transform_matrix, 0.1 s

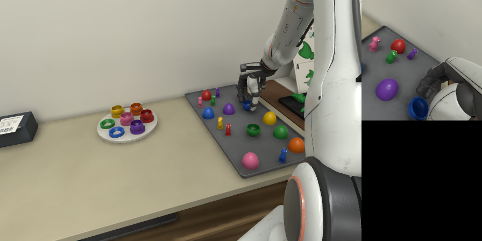R 584 -487 38, 0 0 -100, 91 -42 0, 58, tips 21 27 177, 33 106 178, 9 106 178, -14 57 94, -30 55 85. Base. Camera 42 215 521, 70 -47 -55, -59 -81 -6
matrix: 0.422 0.906 -0.004 0.584 0.906 -0.422 0.001 -0.487 -0.001 -0.004 -1.000 0.038; gripper: 0.058; thumb: 0.021 0.027 0.177; index: 0.033 0.106 0.178; middle: 0.009 0.106 0.178; ring: -0.014 0.057 0.094; little: -0.030 0.055 0.085
base: 0.000 0.000 0.000

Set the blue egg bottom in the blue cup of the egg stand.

matrix: 0.423 0.906 -0.002 0.585 0.906 -0.423 0.000 -0.486 -0.001 -0.002 -1.000 0.037; ring: -0.014 0.057 0.093; little: -0.030 0.055 0.084
